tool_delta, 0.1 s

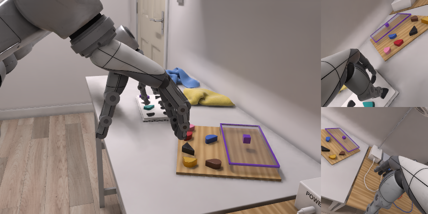R -27 213 446, 0 100 0, 99 0 14, 104, tips 9 -10 133, 25 112 135, 7 113 135, -11 113 131. L -12 368 979, 3 100 -1, -99 3 14, 21, tips 14 -25 134, 16 -77 136, 7 -46 80, -11 -43 71. Base. Camera 1235, 1 37 93, 100 -2 0

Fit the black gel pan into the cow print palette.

R499500500500500500500i500500500r500500500 L556468499501498490499t500500500i499500500m500500500r500500500 B500500500
